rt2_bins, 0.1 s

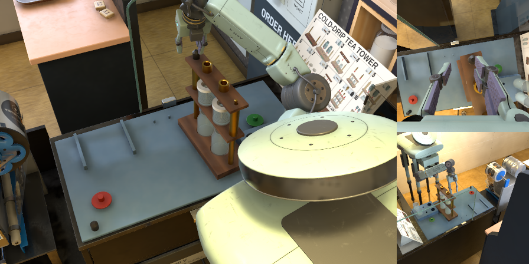R 748 -133 354, 37 -12 -92, -31 -95 0, 46. Base. Camera -127 382 1111, 57 -35 -74, -53 -85 0

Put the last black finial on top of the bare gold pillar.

0 120 145 128 128 128 128 157 128 128 128
